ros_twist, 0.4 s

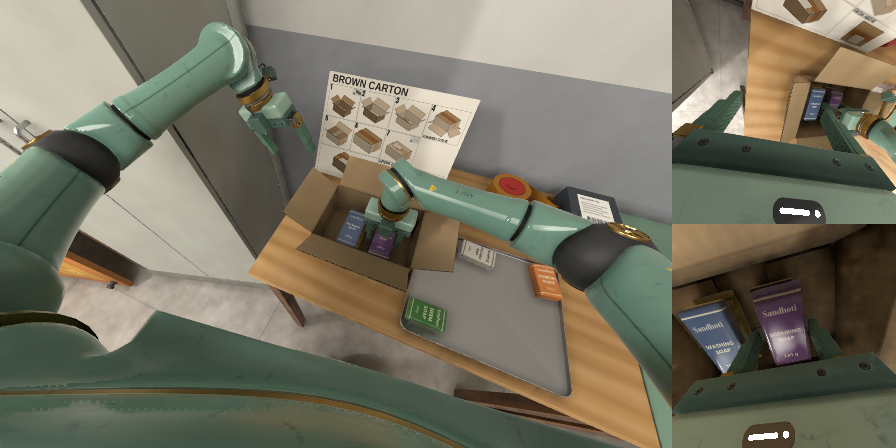R 468 -27 48, 0 0 -100, -14 -99 0, 65. L 562 239 216, 9 -36 -93, -18 -92 34, 110. Base. Camera 134 18 583, 54 14 -83, 25 -97 0

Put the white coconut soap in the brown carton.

right_twist: {linear: {x: 0.002, y: 0.002, z: 0.087}, angular: {x: 0.00, y: 0.00, z: 0.00}}
right_gripper: {position: 0.065}
left_twist: {linear: {x: 0.000, y: 0.000, z: 0.000}, angular: {x: 0.00, y: 0.00, z: 0.00}}
left_gripper: {position: 0.110}
cmd_vel: {linear: {x: 0.000, y: 0.000}, angular: {z: 0.000}}
